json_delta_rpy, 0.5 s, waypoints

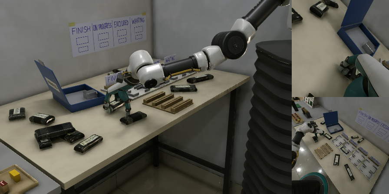R 647 -132 20, 0 0 -100, 82 -57 0, 68, tips 15 5 124, 24 88 125, 7 88 125, -10 40 66, -21 39 60. Base. Camera 589 896 476, -4 -93 -37, -100 6 -3

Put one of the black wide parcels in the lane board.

{"arm": {"position": {"x": -0.6, "y": -17.9, "z": 34.4}, "rotation": {"roll": 0.0, "pitch": -0.1, "yaw": -0.5}, "grip": 0.92, "thumb": {"thumb_x": 0.0, "thumb_y": -13.0, "thumb_z": 0.0}, "index": {"index_x": -1.0, "index_y": 10.0, "index_z": 0.0}, "middle": {"middle_x": 0.0, "middle_y": 13.0, "middle_z": 0.0}, "ring": {"ring_x": 0.0, "ring_y": 0.1, "ring_z": -0.6}, "little": {"little_x": 0.1, "little_y": 0.0, "little_z": 0.1}}, "base": {"forward": -0.2, "left": -0.2, "turn_left": 0.0}}
